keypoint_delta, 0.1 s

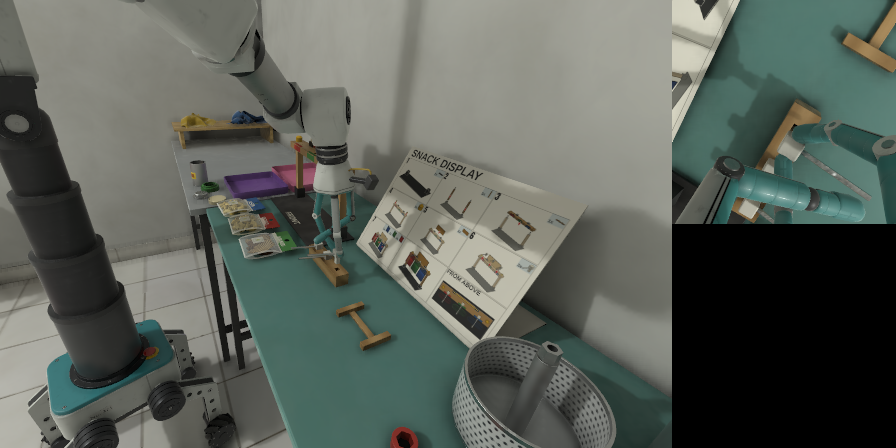R 25 358 595, 12 99 6, -88 14 -46, 42, tips 0 53 155, 13 7 200, -13 7 200. Base. Camera 441, 2 45 89, 100 -4 0

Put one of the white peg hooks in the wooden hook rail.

R473471505487501492513497506t500500500i489498497m511498497 B500500500
